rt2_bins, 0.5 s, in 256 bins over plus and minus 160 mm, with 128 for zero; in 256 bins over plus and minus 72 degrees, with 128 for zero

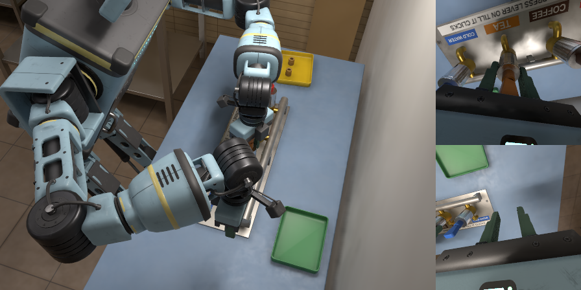R 490 -374 220, 0 0 -100, -6 -100 0, 33. L 467 -91 124, 0 0 -100, 51 86 0, 38. Base. Camera 573 -822 1033, -16 61 -77, 97 26 0

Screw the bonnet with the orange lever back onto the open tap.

0 128 128 128 128 128 128 178 128 128 127 129 128 103 140 128 128 128
